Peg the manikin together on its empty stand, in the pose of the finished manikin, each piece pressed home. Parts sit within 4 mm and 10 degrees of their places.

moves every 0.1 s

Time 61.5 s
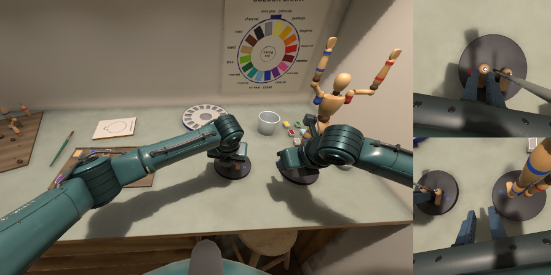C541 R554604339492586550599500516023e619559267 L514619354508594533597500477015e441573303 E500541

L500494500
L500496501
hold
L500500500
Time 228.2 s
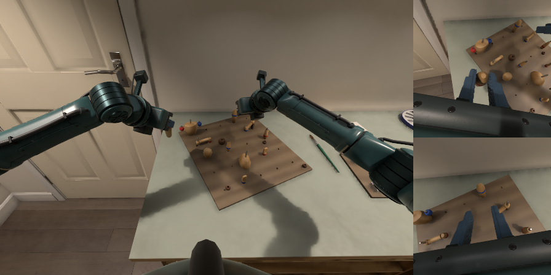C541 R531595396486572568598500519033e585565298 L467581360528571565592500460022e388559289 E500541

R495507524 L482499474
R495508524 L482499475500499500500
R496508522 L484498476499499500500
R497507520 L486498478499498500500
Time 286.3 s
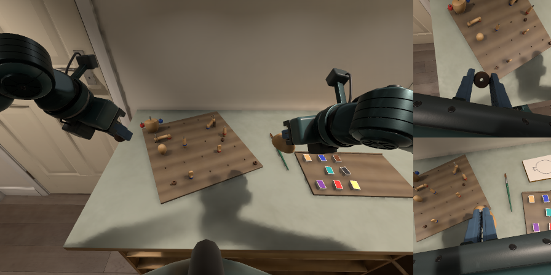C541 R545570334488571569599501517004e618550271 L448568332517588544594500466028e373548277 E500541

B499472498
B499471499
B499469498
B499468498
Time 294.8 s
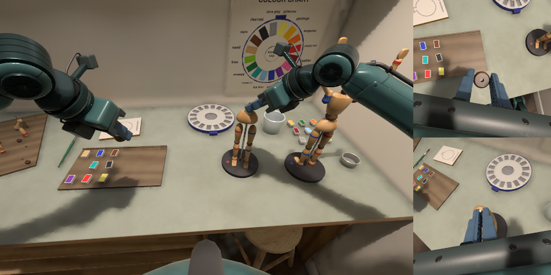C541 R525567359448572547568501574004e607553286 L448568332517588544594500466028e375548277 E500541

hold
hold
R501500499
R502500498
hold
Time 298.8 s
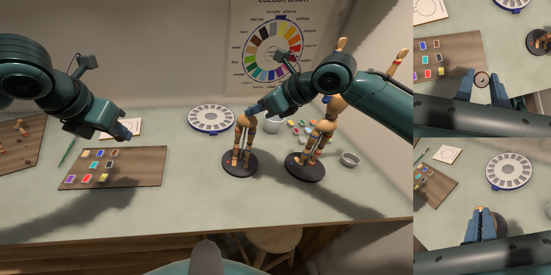C541 R525570359448571547568501574004e608555284 L448568332517588544594500466028e375548277 E500541

R499498499
R499497499
hold
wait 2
R499498500
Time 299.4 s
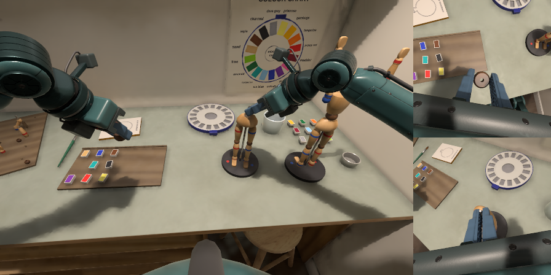C541 R525570358448572547567501574004e608553285 L448567332517588544594500466028e375547277 E500541

R499499500500500500522
hold
R500501499
hold
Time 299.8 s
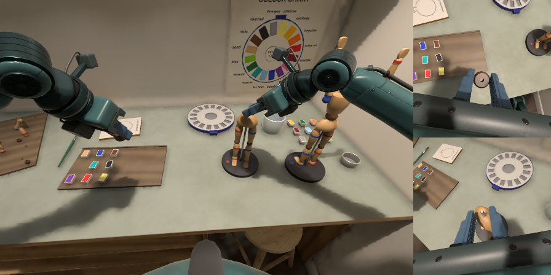C541 R525570358448572547567501574026e608553285 L448567332517588544594500466028e375547277 E500541

hold
hold
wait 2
R506496496
R512493490
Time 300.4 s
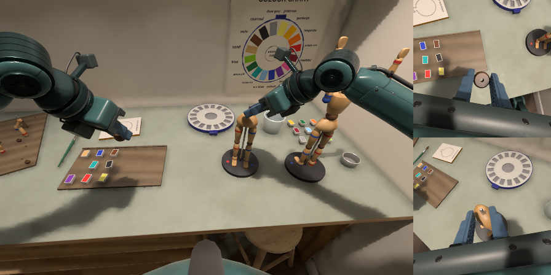C541 R527569357448572547567501574026e609553284 L448567332517588544594500466028e375547277 E500541

R515492485500501500500
R515494483500503500500
R514497484499507500500
R512501484499509499500
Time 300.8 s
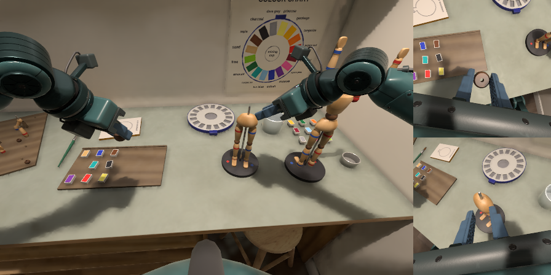C541 R533567350452572550572501569026e614551278 L448567332517588544594500466028e375547277 E500541

R510503484498511499500
R510503484498512499500
R511503484498513499500
R511503483498513499500
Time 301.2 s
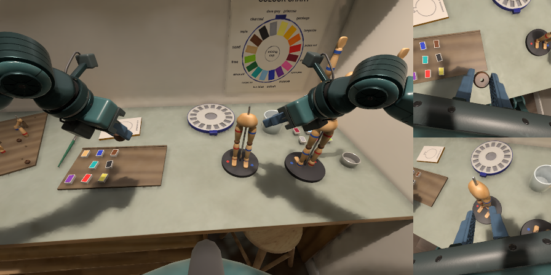C541 R537568344462574556584501555026e618550273 L448567332517588544594500466028e375547277 E500541

R511503483498512499500
R511503483498512499500
R510503484498512499500
R509503485499511499500
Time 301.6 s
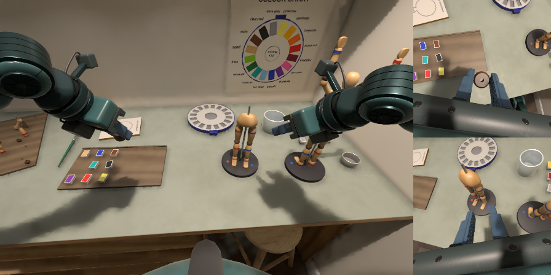C541 R542569337473576560592501539026e620549270 L448567332517588544594500466028e375547277 E500541

R508502486499509499500
R507502488499509499500
R507502490499508499500
R505502491499507499500
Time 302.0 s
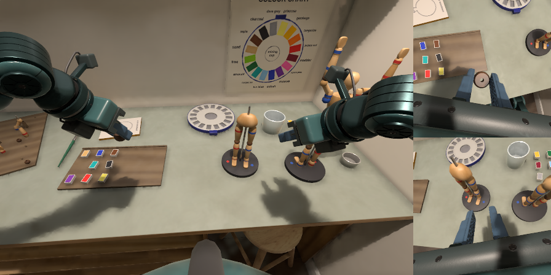C541 R545570332482577562596501528026e621548268 L448567332517588544594500466028e375547277 E500541

R504501494
hold
hold
hold
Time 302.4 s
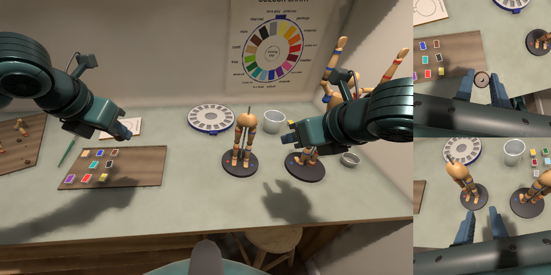C541 R545570330483577562597500526026e621548268 L448567332517588544594500466028e375547277 E500541

L508499503500502500500
L515498505500505500500
L520497506500506500500
L521497506500507500500
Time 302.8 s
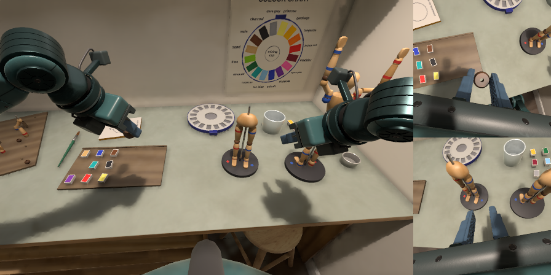C541 R545570330483577562597500526026e621548268 L455566333520588543591499459028e378548282 E500541

L521496506500507500500
L521496507500507500500
L523497507500507500500
L525497508501508500500
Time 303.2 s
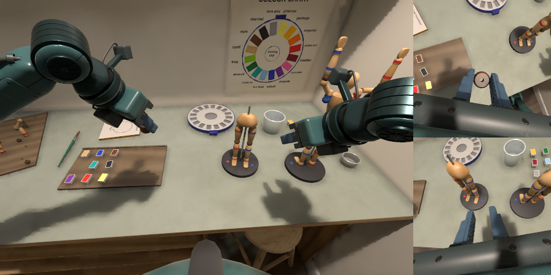C541 R545570330483577562597500526026e621548268 L464565336524588540587500450028e385548289 E500541

L527496510501509500500
L528496511500509500500
L529496511500509500500
L530495510500510500500
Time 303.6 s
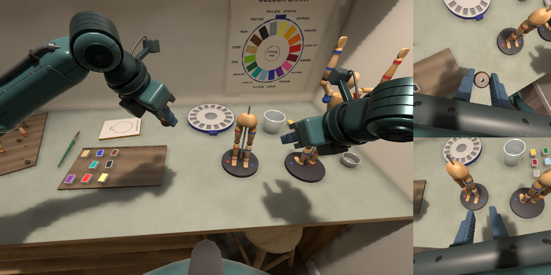C541 R545570330483577562597500526026e621548268 L476563340529588537579500439028e394548296 E500541

L531494510500510500500
L532495511500510500500
L532496511501511500500
L532496511501511500500e524493512
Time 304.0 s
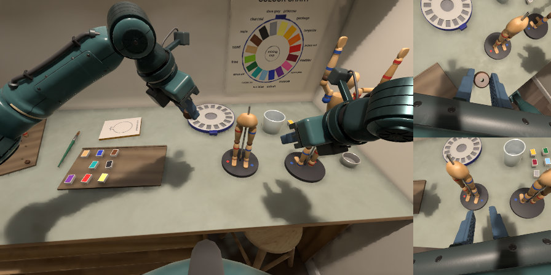C541 R545570330483577562597500526026e621548268 L488561344533589533570500428028e405546303 E500541

L532495511500511500500
L532495511500510500500
L532496511500510499500
L531495511501510499500
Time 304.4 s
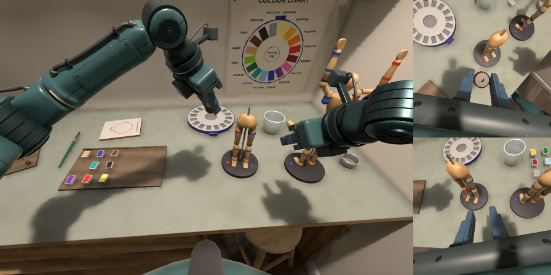C541 R545571330483577562597500526026e621548268 L503560349539589526556500417028e417544308 E500541

L530495510501510500500
L529494509501509500500
L526496508500508500500
L524498508500508500500
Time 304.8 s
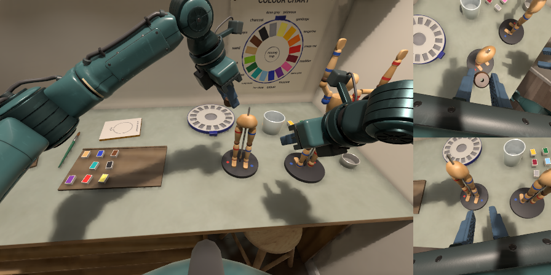C541 R545571330483577562597500526026e621548268 L515558353541589521545500411028e428541310 E500541

L522500508500507500500
L521501508500505500500
L520505508501503500500
L519508507501502500500
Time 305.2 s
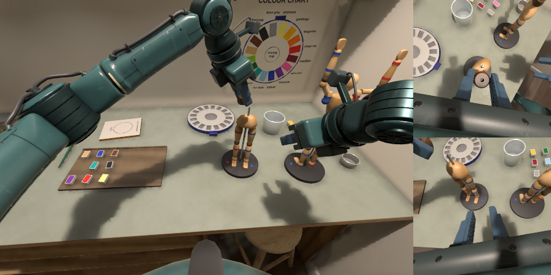C541 R545571330483577562597500526026e621548268 L523560356543589518539501408028e438540311 E500541

L517510507
L514510506
L508506504
hold
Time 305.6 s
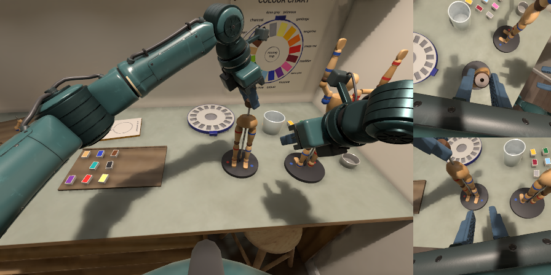C541 R545571330483577562597500526026e621548268 L528563358543589518538501408028e444540311 E500541

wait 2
L500500500
hold
L501501500
L502502500
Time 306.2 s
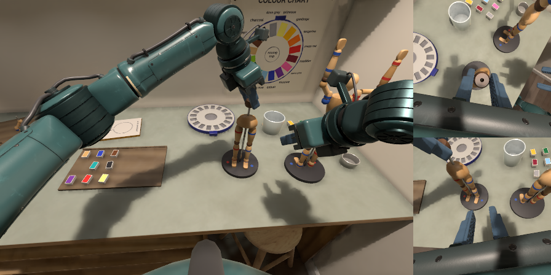C541 R545571330483577562597500526026e621548268 L529563358543589518538501408028e444541311 E500541

L502503500
hold
L500501500
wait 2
L499500500
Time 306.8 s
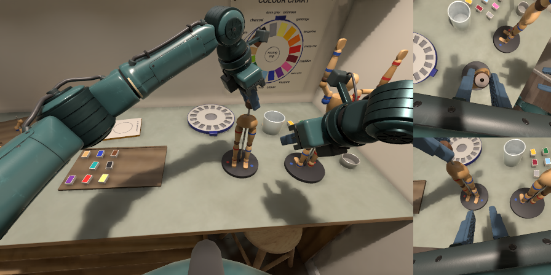C541 R545571330483577562597500526026e621548268 L529564358543589518538501408028e444541311 E500541

L499501499
hold
L500502500
L500503501
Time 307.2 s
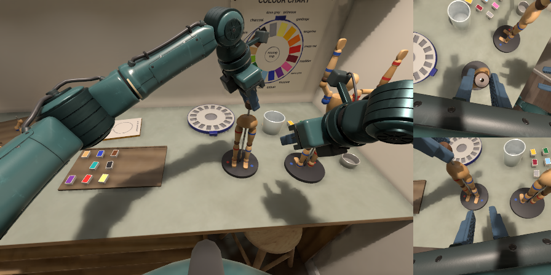C541 R545571330483577562597500526026e621548268 L529564358543589518538501408028e444541311 E500541

L500504501
L500504500
L500504500
hold
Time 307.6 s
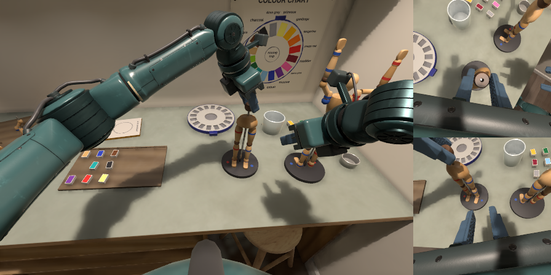C541 R545571330483577562597500526026e621548268 L529566358543589518538501408028e444542311 E500541

hold
hold
L500502500
L501504500
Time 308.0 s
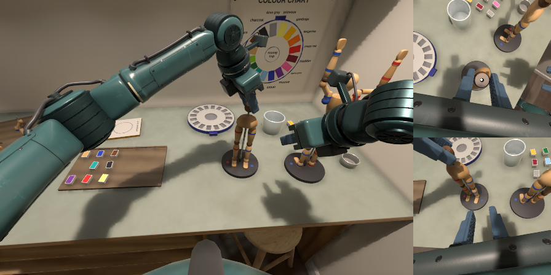C541 R545571330483577562597500526026e621548268 L529567358543589518538501408028e444543311 E500541

L500506500
L500506499
L500507500
L501506500
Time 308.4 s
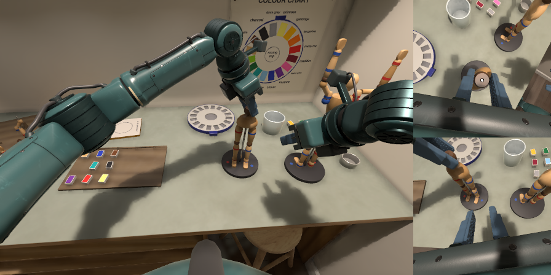C541 R545571330483577562597500526026e621548268 L529569358543589518538501408028e443544311 E500541

L501505500
L500504500
L500504500
L500503500
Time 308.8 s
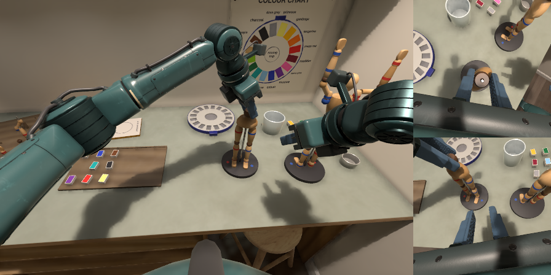C541 R545571330483577562597500526026e621549268 L529571358543588519538501408028e443545311 E500541

L500502500
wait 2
L499503500
L499504500
L499505500
L499506500
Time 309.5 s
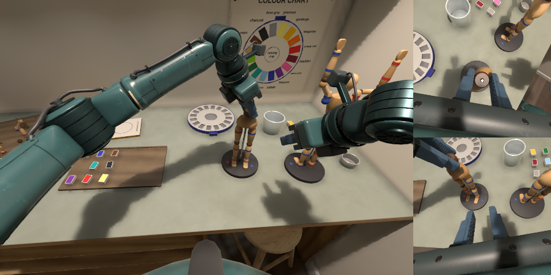C541 R545571331483577562597500526026e621549268 L529571358543588519538501408028e443546311 E500541

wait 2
L499504500
L499503500
L499502500499500501500
L499501500499500501514
hold
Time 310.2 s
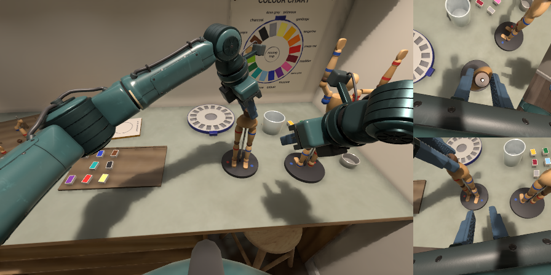C541 R545571330483577562597500526026e621548268 L528571358543589518538500408036e443545311 E500541

L500500500
hold
hold
hold
L494491498
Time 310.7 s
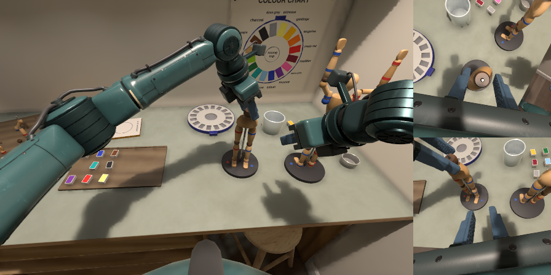C541 R545571330483577562597500526026e621548268 L528571358543589518538500408042e443545311 E500541

L488483495e487492501
L483480492500500500503e481490501
L480483491500500500496
L477486490
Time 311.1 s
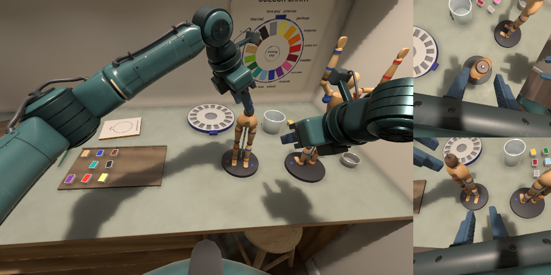C541 R545570330483577562597500526026e621548268 L522563355543589518538501408043e436541311 E500541

L474489489500499500493
L469494488500496499500
L465498487501493499500
L462503487502490498500
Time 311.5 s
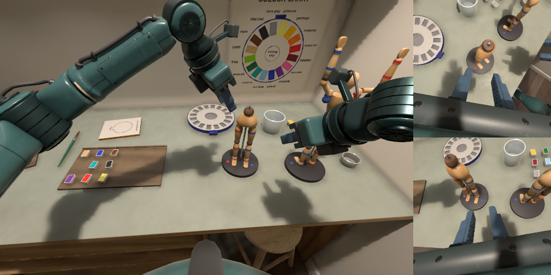C541 R545570330483577562597500526026e621548268 L509560350543588522543501410036e423543309 E500541

L461505487502487497500
L460505487502485497500
L459505487502485497503
L459506488503485498500
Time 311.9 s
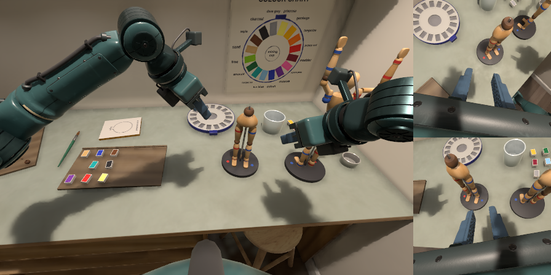C541 R545570330483577562597500526026e621548268 L495561345541585532559502419036e406548303 E500541

L460505489503485498496
L460504489502485497500e465502476
L461504489502485497500
L461504489503486498500
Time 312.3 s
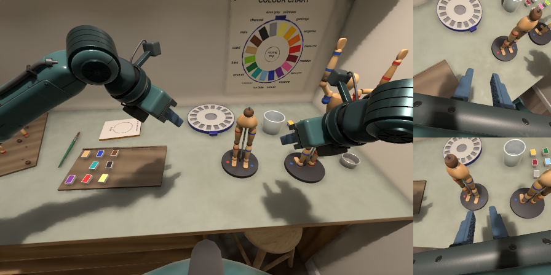C541 R545571331483577562597500526026e621548268 L476564340536582546577502436032e390551293 E500541

L462506490502487498500
L465505491502488498500
L469503491502489498500
L473503492502490498503
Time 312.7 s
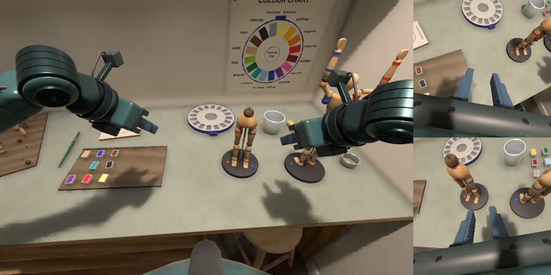C541 R545571330483577562597500526026e621548268 L461566337529579554587502451032e379552282 E500541

L475504493501490498500
L476503493501491499495
L479502494501492499500
L487501496501495499500
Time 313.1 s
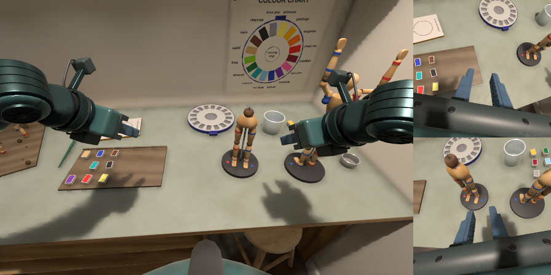C541 R545571330483577562597500526026e621548268 L451567334523577559593500463030e372551272 E500541

hold
hold
hold
hold
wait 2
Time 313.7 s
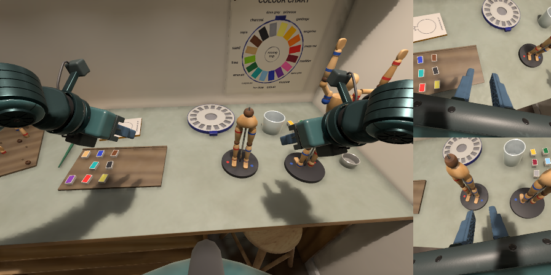C541 R545571330483577562597500526026e621548268 L450567333523577560593500464030e371551271 E500541

B500502500
B500503500
R499500500 B500505500
B501507501
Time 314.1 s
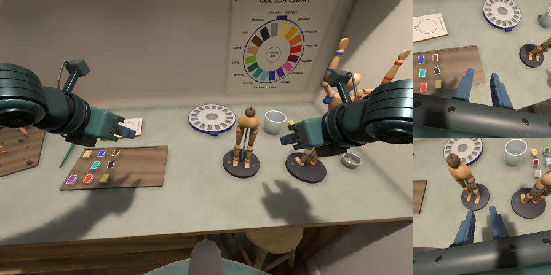C541 R545571330483577562597500526026e622548268 L450567333523577560593500464030e372551271 E500541

B501509501
B501511501
B500512500
B500514500
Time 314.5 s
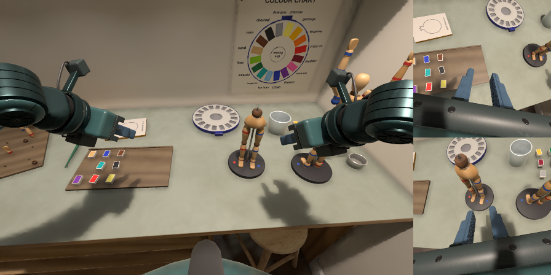C541 R545571330483577562597500526026e622549268 L450567333523577560593500464030e372551271 E500541

B501515501
B501517501
B501519501
B501521501
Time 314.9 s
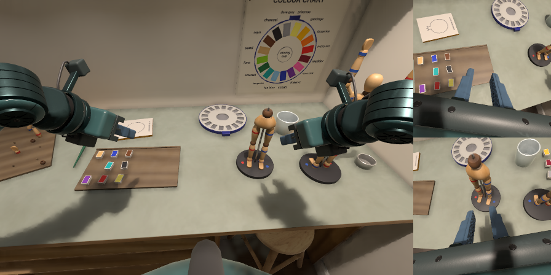C541 R545571331483577562597500526026e622549268 L450567333523577560593500464030e372551271 E500541

B501522502
B501523502
B501524501
B501526501
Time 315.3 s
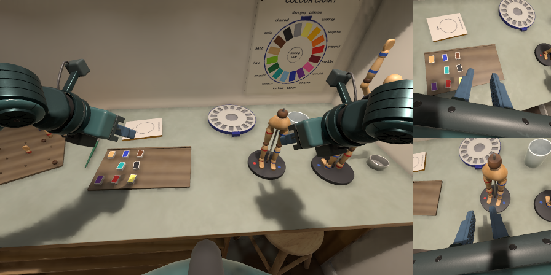C541 R545571330483577562597500526026e622549268 L450567333523577560593500464030e373551271 E500541

B502528502
B502529502
B502530502
B501532502
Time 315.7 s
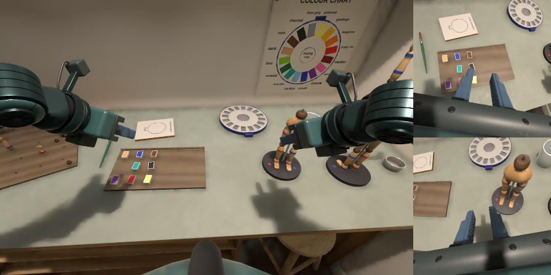C541 R545571330483577562597500526026e623548268 L450567333523577560593500464030e373551271 E500541

B501533502
B502534502
B502535502
B502536502
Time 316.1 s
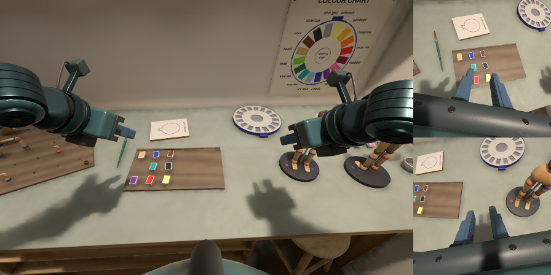C541 R545571330483577562597500526026e623548267 L450567333523577560593500464030e373551271 E500541

B502537502
B502537502
B502538502
B502539502
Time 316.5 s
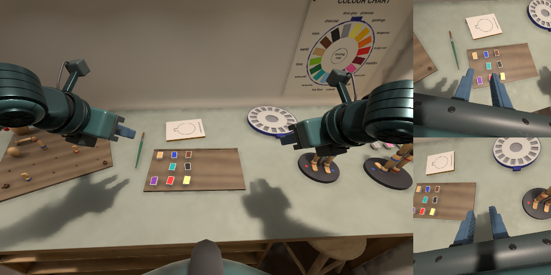C541 R545571330483577562597500526026e621548268 L450567333523577560593500464030e371551271 E500541

B502540502
B502541502
B502541503
B502541503
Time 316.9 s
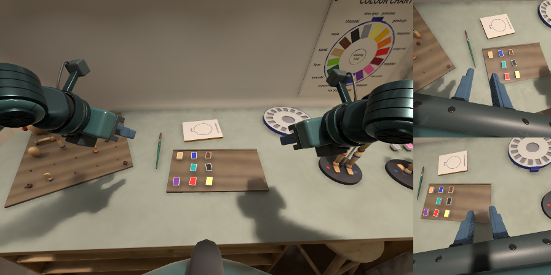C541 R545571330483577562597500526026e623549267 L450567333523577560593500464030e374551271 E500541

B502542503
B502542502
B502542502
B502542502
